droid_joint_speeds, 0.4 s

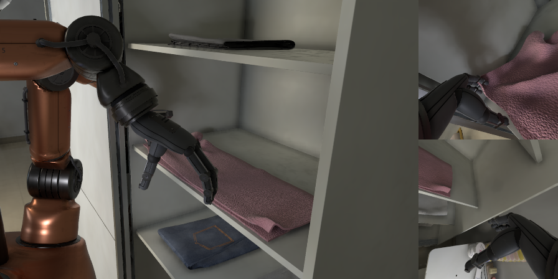R joints -25 2 2 96 -37 59 34, 446 -118 1162, 0 0 -100, 100 0 0, 81, tips 13 -10 103, 18 89 104, 3 90 105, -11 90 102. L joints -75 41 -138 133 -34 31 81, 166 498 1030, 0 20 -98, 37 -91 -19, 76, tips 12 3 104, 18 -86 104, 3 -85 104, -11 -82 102. Torso joints 13. Camera 567 -532 1373, -17 94 -30, 98 19 3

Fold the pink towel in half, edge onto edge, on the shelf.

[0.00, 0.00, 0.00, 0.00, 0.00, 0.00, 0.00, 0.00, 0.000, 0.000, 0.000, 0.000, 0.000, 0.000, 0.000, 0.000, 0.000, 0.000, 0.000, 0.000, -0.03, -0.01, -0.05, 0.08, 0.05, -0.11, 0.03, 0.00, 0.000, 0.007, 0.000, -0.003, -0.005, -0.001, 0.000, -0.007, 0.000, 0.000, -0.006, 0.000, 0.000]
